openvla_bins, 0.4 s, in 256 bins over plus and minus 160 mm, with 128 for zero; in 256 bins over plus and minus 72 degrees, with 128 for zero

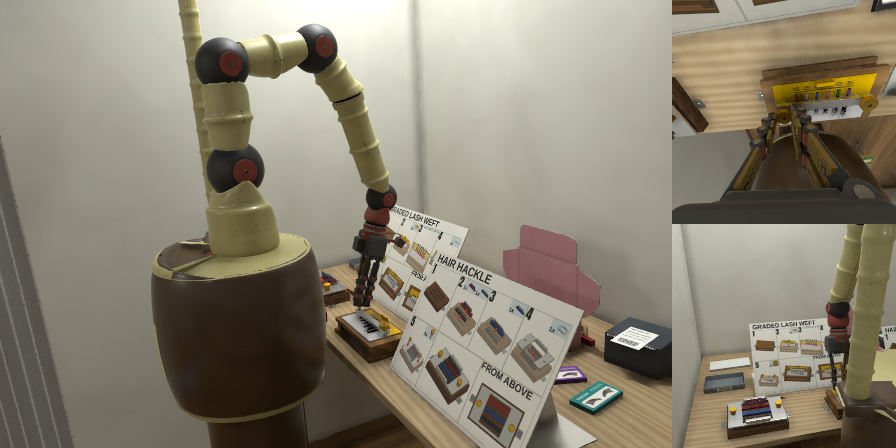R 66 198 1464, -20 97 15, 33 21 -92, 23. Base. Camera 662, -9 -96 -25

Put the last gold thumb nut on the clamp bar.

128 130 129 128 128 128 0 128 128 128
